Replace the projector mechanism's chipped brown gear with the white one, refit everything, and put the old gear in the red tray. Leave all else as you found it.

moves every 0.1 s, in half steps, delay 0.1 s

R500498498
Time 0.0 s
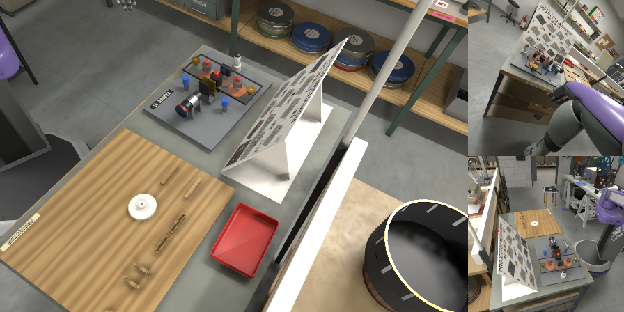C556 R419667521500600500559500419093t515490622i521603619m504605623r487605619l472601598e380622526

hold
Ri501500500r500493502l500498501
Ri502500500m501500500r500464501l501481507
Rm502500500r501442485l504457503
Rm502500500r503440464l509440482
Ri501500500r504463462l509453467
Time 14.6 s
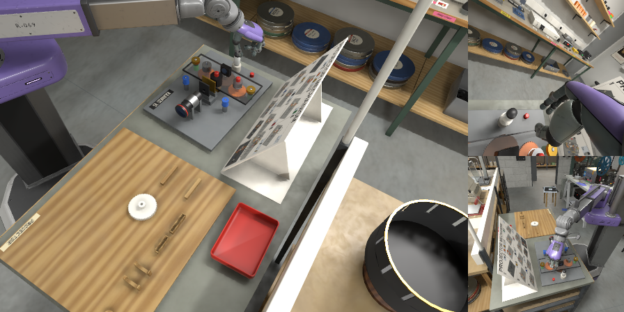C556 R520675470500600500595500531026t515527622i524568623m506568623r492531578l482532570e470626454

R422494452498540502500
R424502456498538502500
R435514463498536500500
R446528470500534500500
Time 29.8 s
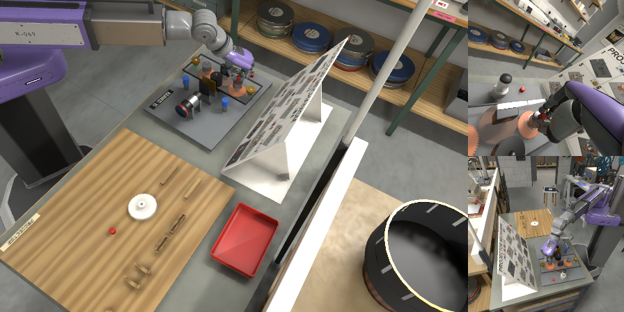C556 R516688455500600500598500519009t515534622i523559622m506557621r492529569l483531559e464637444

R498486498
R498486498t500504498i500498499m500499499
R498486498
R500488500t500504498
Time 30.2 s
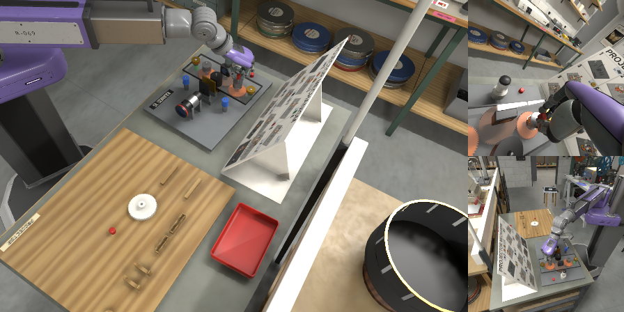C556 R516686455500600500598500519008t515534622i523559622m506557621r492529569l484531559e464636444

Rt501505499i500502501m501501501r500502508l499502512
R498496500t502512496i499498500m500497499r500502505l499501509
Rt503520492i498492498m500492497r500501499l500501503
Rt502520492i498488497m499489495r500499496l501499496
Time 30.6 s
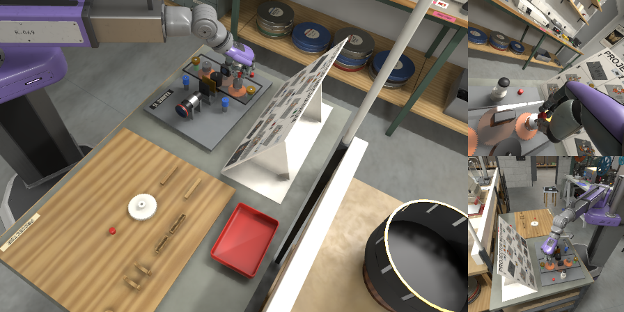C556 R516685455500600500598500519008t515537621i524561623m506558622r492530575l483531567e464634444

Rt501514495i499491498m500492497r500499496
Rt500509497i499493498m500495498r500499496l501500496
Rt500506498i499496499m500498499r500499496l501500496
R496486500500498500500t500503499i499498500m500499500r500499496
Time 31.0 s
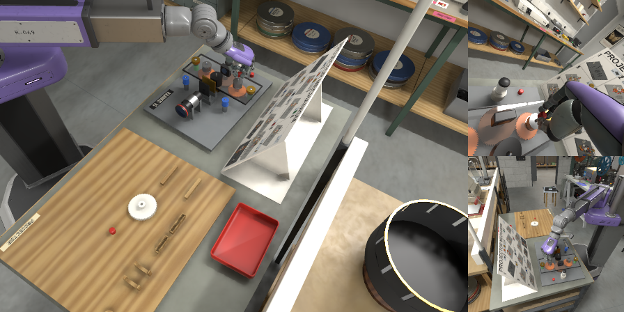C556 R516685455500600500598500519005t515538621i524560622m506556622r492530571l483531562e464634444

R492466507500492500500t500502500i499499500m501500500r500500496
R484450527500482500500t500501500r500501498l500500502
R475444562500470500500i499500500m500501500r499501501l500500504
R467458591500464500500t501501499r499501503l500501505
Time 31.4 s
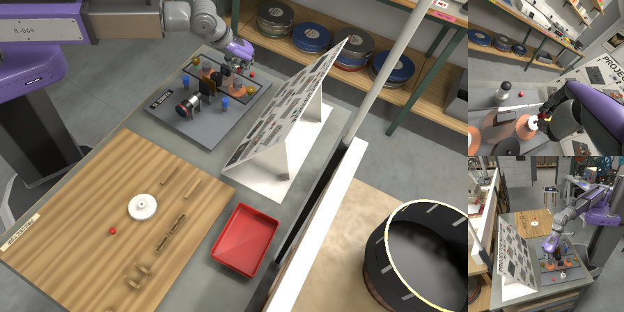C556 R515680457500600500597500524008t515536622i523561623m507557622r492529567l483531559e463630445

R461476611500462500500i500501500r499500503l500501505
R459506612502464500500t500501500r500500503l500501505
R460532599502468500500r500500502
R466556577502474502500t500502500i500497500m500499500
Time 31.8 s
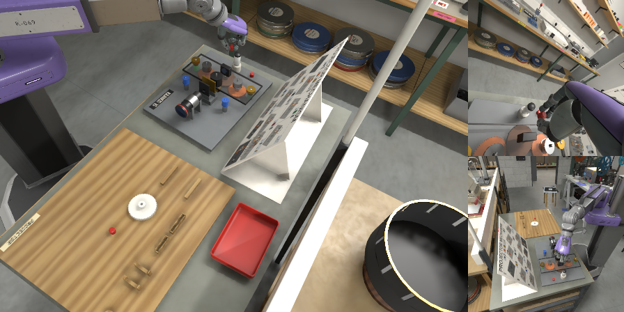C556 R508675477500600499588500547009t515536622i523562623m506558622r492530572l483531564e460626456

R476574552502480502500i500499500r500500499
R484582531502484500500t500501500
R491582517500488500500m500501500r500500499
R495572508500492500500
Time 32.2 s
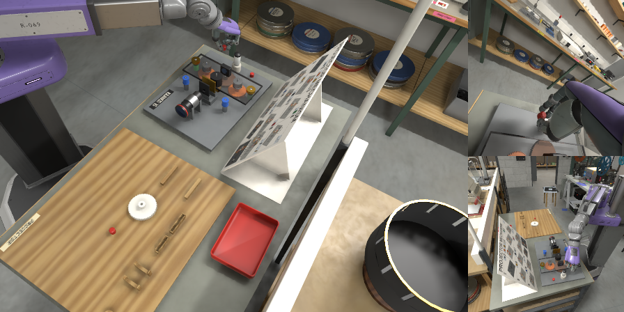C556 R503688489500600500580500560009t515536622i524562623m506558622r492530574l482531566e459637463

R498558502r500500501l500500502
R498538500502498500500t500500499r500500501l500500501
R502530498t500499500m500499500r500500499l499501501
R506524498i500501500m500500501r500500499
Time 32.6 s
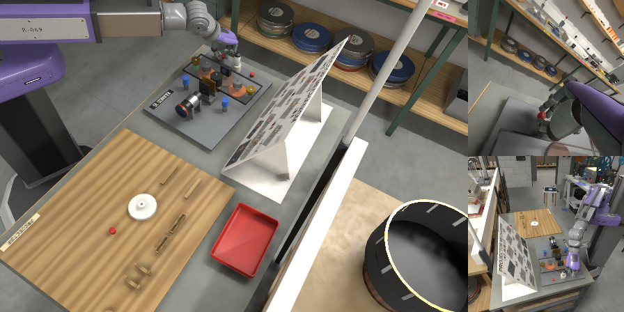C556 R502698491502600499578499563010t515536622i524562623m506559622r492530575l483530565e458646465

Rt500499500m500501500l499501501
Rt500499500i500502500m500502500
Rt500498500i500502500l499501502
Rt500495500i500505500m500505500
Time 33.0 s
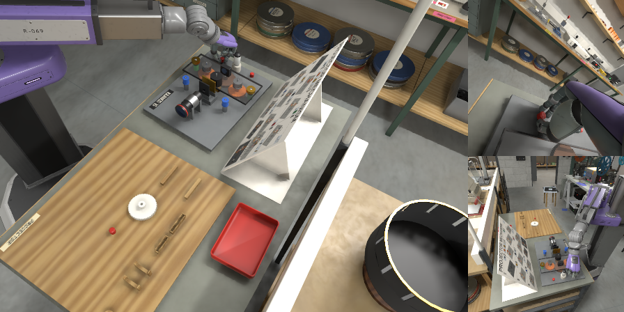C556 R502701492502600499578499563012t515534622i524563623m506559623r492530574l485531563e458649465

Rt500493500i500506500m500508500r500500502l498500504
Ri500504500r500501502
Ri500501499r500501502l497500505
Rr499501501l496501506
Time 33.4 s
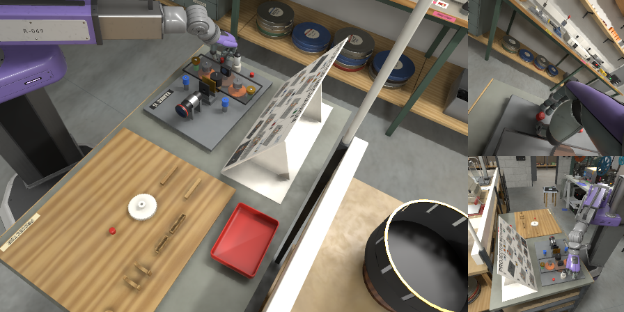C556 R502701492502600499577500563023t515530622i524569624m506567623r492530576l486531565e458648465

R505498490t500496500l496501507
R505480492502502504500r500500501l496502507
R507456491502506504500t500494501l495503507
R507418491502512504500t499495501l495504508
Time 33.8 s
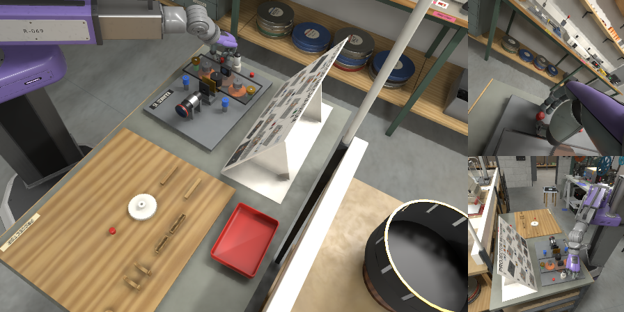C556 R502701491501600499578500563024t516530621i524568623m506568623r491532579l485531568e458648465

R505392490502518504500t500499500l495504507
R499380482502524502500t500501500l499500500
R496386472502530500500t500499500i500502500m500503500l501499497
R492404454500536500500t500495500i500506500m500506500l502499497
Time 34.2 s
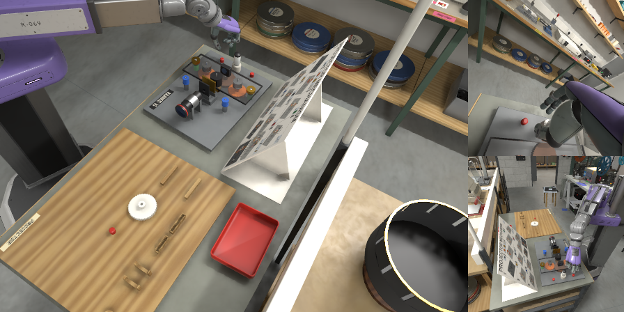C556 R504682489500600500584500554027t515526622i524568623m506568623r492531579l479534575e457632465

R490426443500540500500t500492500i500509500m500509500l502499498
R489454433500542500500t500490500i500510500m500510500
R488474427500542500500l501499499
R490490427498542500500m500504500l501500499
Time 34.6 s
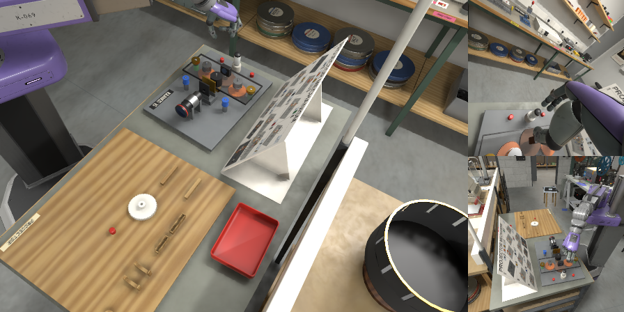C556 R502668480500600500595500531044t515518622i524577623m506577623r492531579l481533572e452620461

R490502427498542500500
R491518433498540500500
R493532436500540500500
R492552448500536500500
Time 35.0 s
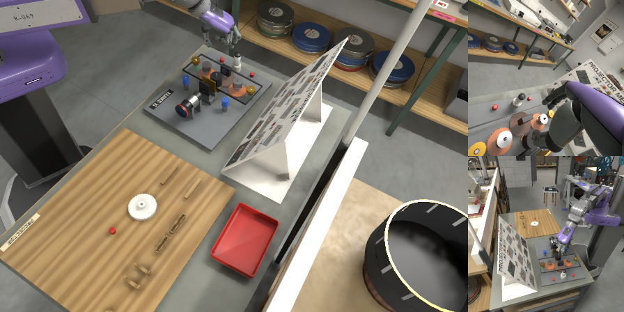C556 R500667466500600500600500504051t515515622i524581623m506581623r492531579l482533571e448620456

R493566458498534500500
R492562475498524500500
R495546488498514500500
R496526496
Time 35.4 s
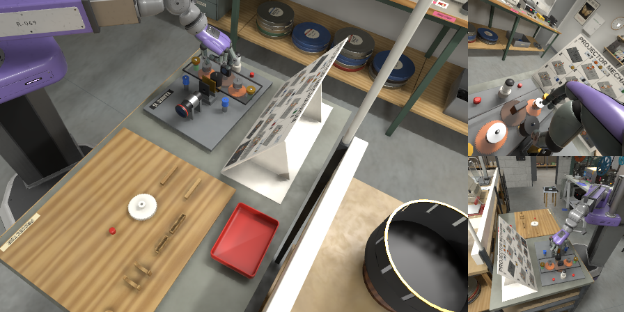C556 R499679458500600500598500482051t515514622i524581623m506581623r492531579l482533571e446629454

R496514500
R496504500
R496500500500502500500
hold
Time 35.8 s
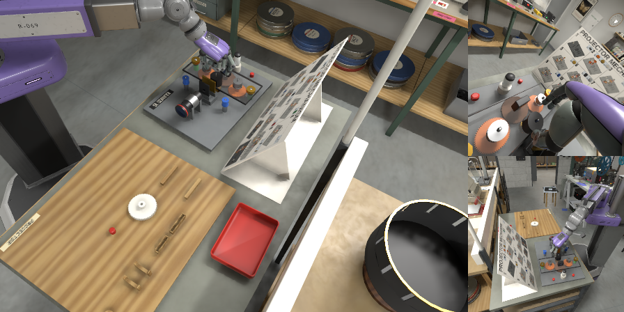C556 R499683458500600500598500480051t515514622i524581623m506581623r492531579l482533571e446633455

R496500500
hold
hold
hold
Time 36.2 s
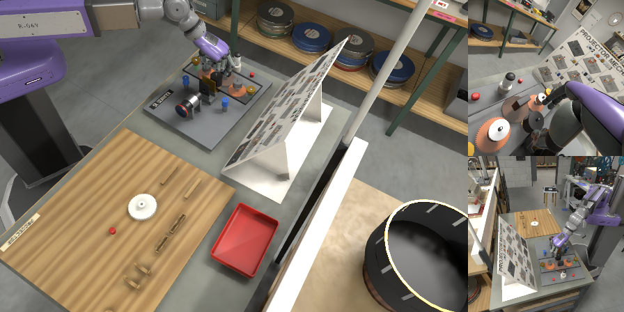C556 R498683458500600500598500479051t515514622i524581623m506581623r492531579l482533571e445633455

R500514498
R500528498t500502500i500497500m500499500
R500536500t500506500i500493500m500495500
R498532500t500505500m500492500
R498520500t500503500i500495500m500495500
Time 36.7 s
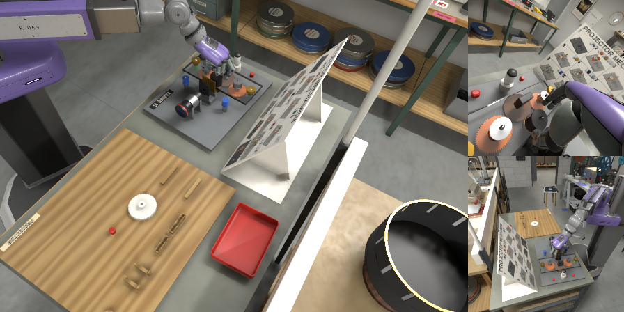C556 R498688458500600500598500479047t515517622i524578623m506579623r492531579l482533571e446637455

Ri500497500m500495500
Ri500497500
Rt500502500
Rt500501500i500502500m501500500
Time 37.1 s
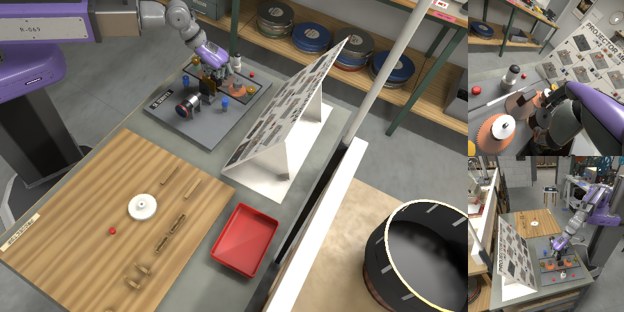C556 R498690458500600500598500479038t515520622i524572623m506572623r492531579l482533571e446639455

Rt500506499i500499500m500497499r500500498l501500499
R498492500t501512497i499496499m500494498r500499496l501499496
R498484500t501512497r500499496l502499496
R498472498m500493498r500499496l502499496
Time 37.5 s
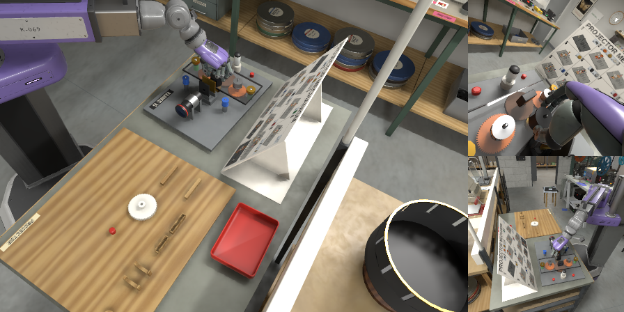C556 R498690458500600500598500479035t515522622i523572622m506572622r492531576l482532568e446639455

R498462498t501512497i500494499m500492498r500499496l502499496
R498454500i500494500r500499496l501499496
R500452500r500499496l501499496
R500456500t500512497r500499496l501499496
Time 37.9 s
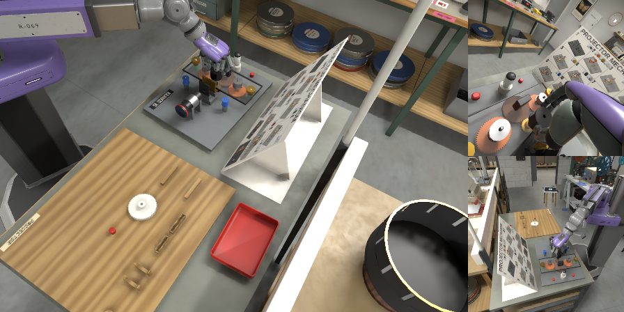C556 R498683458500600500598500479034t516523621i524571623m507572623r492530572l483531563e445633455

R498464500r500499496
R496480500t500513497i499494499m499492498r500499496l500500498
Rr500499496
Rr500500496l500501499
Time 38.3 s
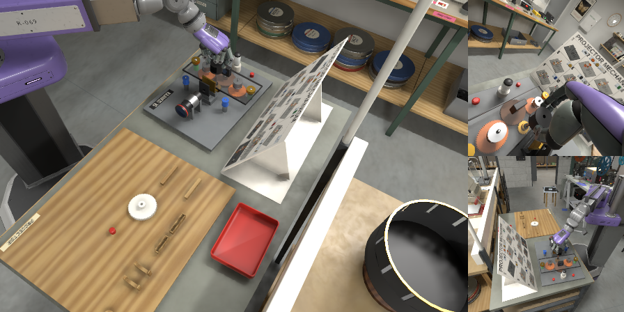C556 R498677458500600500598500479034t515522622i524571623m506571623r492528568l484530559e445628455

R500498500
hold
hold
R493482487t501514497r499500497l500501499
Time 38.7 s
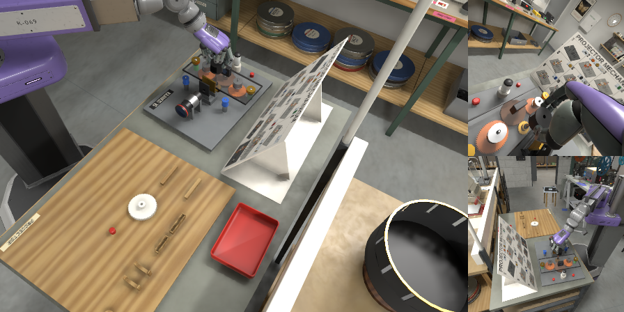C556 R498677458500600500598500479034t515522622i523571623m506571623r492528566l483531557e446628455

R488468471
R479468435500498500500
R470478404
R463488387
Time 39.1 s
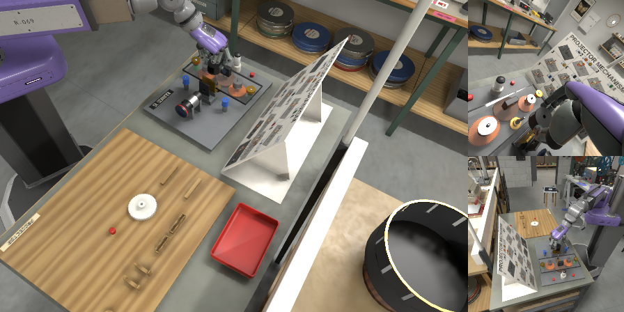C556 R496672450500600500598500479034t515523622i523571623m506571623r492528564l483531556e443624451

R461494385t500512497
R461500389
R463500387
R465500382
